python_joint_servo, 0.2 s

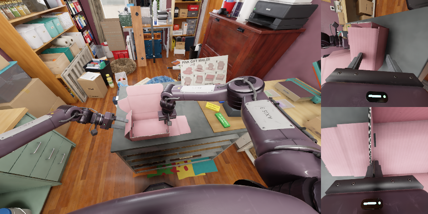R joints 86 23 -111 79 -64 -4 146, 533 -111 16, 8 0 -100, -2 100 0, 3. L joints 69 55 -93 81 -42 42 122, 514 161 80, -1 -83 -56, 0 56 -83, 70. Torso joints 790. Base. Head -9 49. Camera 132 -10 649, 65 -10 -75, -15 -99 0
right.servo_j([1.495, 0.398, -1.941, 1.384, -1.118, -0.065, 2.546])
right.gripper.move(0.003)
left.servo_j([1.201, 0.967, -1.615, 1.416, -0.727, 0.725, 2.133])
left.gripper.move(0.070)
torso.move(0.790)
base.move(0.000, 0.000, 0.000)
head.move(-0.149, 0.851)

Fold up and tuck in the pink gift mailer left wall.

right.servo_j([1.484, 0.384, -1.948, 1.364, -1.115, -0.059, 2.539])
right.gripper.move(0.004)
left.servo_j([1.186, 0.929, -1.605, 1.435, -0.696, 0.684, 2.176])
torso.move(0.789)
